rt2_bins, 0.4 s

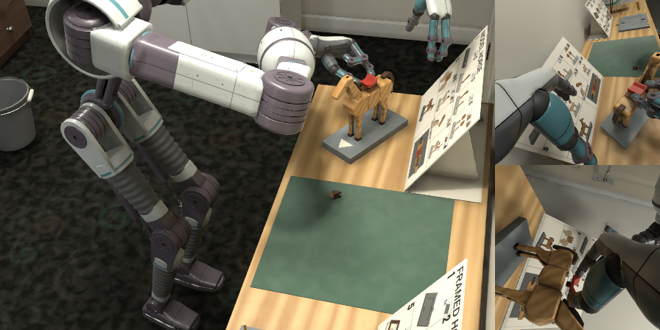R 592 204 192, 83 -43 -34, 48 87 7, 19, tips 22 30 153, 23 84 155, 9 56 79. L 715 336 249, -20 -10 -97, -66 75 6, 119, tips 21 14 152, 30 -130 154, 6 -130 154. Camera 1038 -1330 1290, -35 66 -66, 91 41 -7

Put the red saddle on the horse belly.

0 129 128 127 128 134 128 246 128 128 128 128 128 128 128 128 128 128 128 128 128 128 128 0 128 128 128 128 128 128 128 128 128
